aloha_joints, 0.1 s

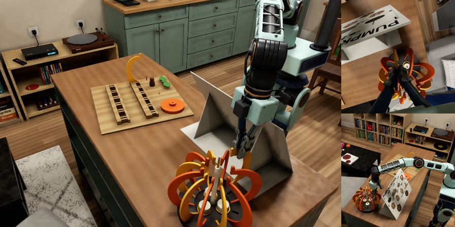R joints -23 69 32 37 -34 76 -133, 639 372 201, 9 0 -100, 7 100 0, 5. Torso joints 458. Base. Camera 1102 723 716, -45 -68 -58, -84 55 0
[-0.401, 1.202, 0.561, 0.644, -0.597, 1.318, -2.321, 0.03, 0.458, 0.000, 0.000, 0.000]

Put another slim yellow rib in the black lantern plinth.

[-0.394, 1.213, 0.562, 0.657, -0.620, 1.262, -2.395, 0.00, 0.458, 0.000, 0.000, 0.000]
